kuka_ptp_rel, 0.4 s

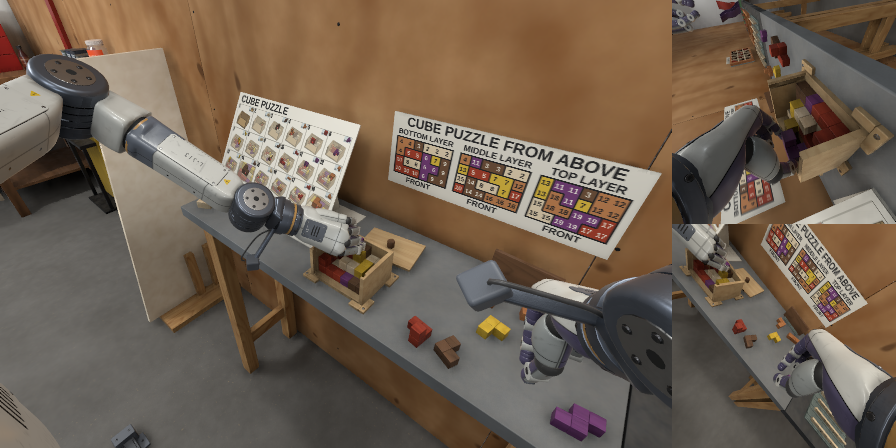R joints 88 73 -79 128 73 -67 37, 480 -250 193, 0 0 -100, 94 35 0, 0, tips 15 36 124, 16 57 126, 6 43 74, -10 40 66, -21 39 60. L joints 98 41 -128 105 -21 -20 47, 636 107 79, 86 1 -51, 1 100 3, 23, tips 14 -20 124, 14 -71 125, 7 -45 65, -10 -42 59, -22 -41 53. Torso joints 705. Camera 198 -224 516, 62 53 -59, 65 -76 0

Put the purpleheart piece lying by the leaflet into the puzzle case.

L: PTP_REL {A1 0.43, A2 -0.02, A3 -0.11, A4 -0.03, A5 0.36, A6 0.23, A7 -0.05}
L: GRIP(28.3)
L: SET_thumb({thumb_x 0.5, thumb_y 11.6, thumb_z 1.3})
L: SET_index({index_x -1.4, index_y -11.4, index_z 1.1})
